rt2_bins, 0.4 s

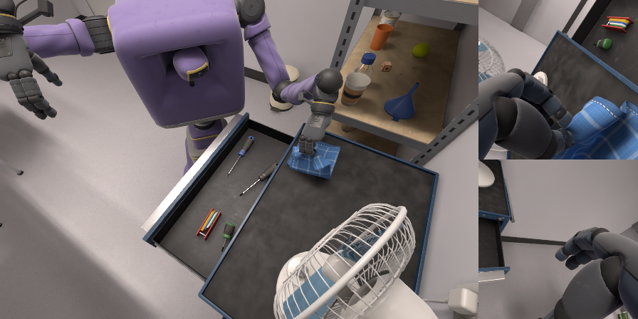R 438 -280 477, 0 0 -100, 100 0 0, 83, tips 17 -11 104, 26 92 107, 7 92 107. L 550 316 207, 27 10 -96, -69 72 -11, 0, tips 17 -31 105, 26 -45 107, 7 -45 107. Camera 903 47 772, -55 8 -83, 22 97 -6

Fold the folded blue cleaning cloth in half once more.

0 128 128 128 128 128 128 0 128 128 128 128 128 128 128 128 128 97 156 110 130 118 126 255 128 128 128 128 128 128 128 128 128
